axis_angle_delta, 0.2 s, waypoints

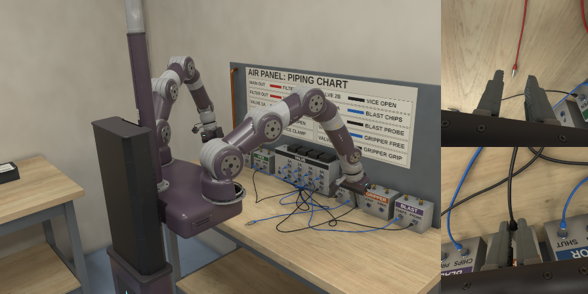R 589 -306 75, 30 -2 -95, 8 100 0, 12. L 449 325 139, 3 -25 -97, 99 13 -1, 32. Base. Camera -622 -1046 802, 59 74 -34, 77 -64 -6

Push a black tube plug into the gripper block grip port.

right position: 2.3 0.2 -2.1; rotation: 0.01 -0.41 0.91 4.2; gripper: 0.0
left position: 0.0 0.0 0.0; rotation: -0.17 0.96 -0.21 0.1
base: 0.0 0.0 0.0
